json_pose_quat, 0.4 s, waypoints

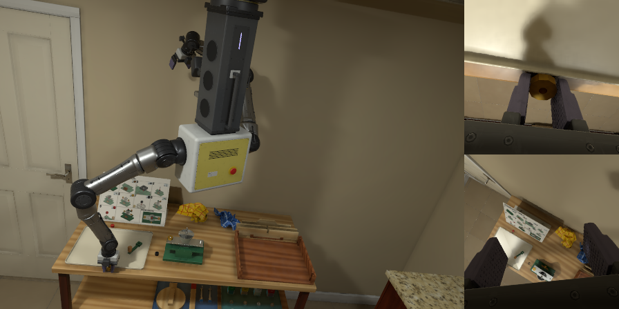R 450 -10 997, 58 5 -81, 14 -99 4, 94. L 124 449 22, 0 0 -100, -51 -86 0, 29. Base. Camera -1129 753 1315, 72 -55 -42, -54 -82 16
{"right": {"position": [0.450, -0.010, 0.997], "rotation": [0.001, -0.950, -0.072, -0.305], "gripper": 0.094}, "left": {"position": [0.124, 0.449, 0.022], "rotation": [0.001, 0.964, -0.265, -0.001], "gripper": 0.029}, "base": [0.000, 0.000, 0.000]}

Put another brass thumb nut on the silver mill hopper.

{"left": {"position": [0.125, 0.450, 0.054], "gripper": 0.000}}
